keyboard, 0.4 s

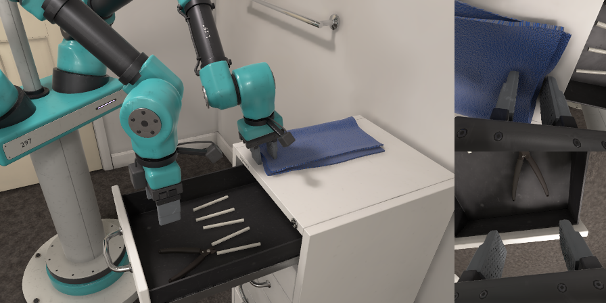R -121 450 521, -1 100 0, 44 0 -90, 69. L 89 492 750, 17 98 6, -93 18 -33, 30. Camera 624, 0 54 84, 100 0 0

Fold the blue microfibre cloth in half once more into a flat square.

L> d1 r1 w1 i2 l4 x18
